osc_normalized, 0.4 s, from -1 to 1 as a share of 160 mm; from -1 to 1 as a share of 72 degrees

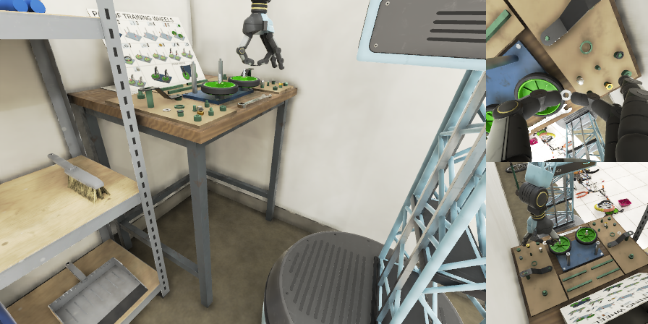R 581 -328 901, 0 0 -100, -65 -76 0, 14, tips 0 -21 158, 30 101 174, 0 16 160, -30 101 173. Base. Camera 146 586 1012, 40 -78 -49, -88 -48 3

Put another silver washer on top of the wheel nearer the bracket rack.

[0.019, 0.150, 0.066, 0.000, 0.001, 0.195, 1.00, 0.000, 0.000, 0.000, 0.000, 0.000, 0.000, 0.000, 0.000, 0.000, 0.000, 0.000, 0.000, 0.000, 0.000, 0.000]
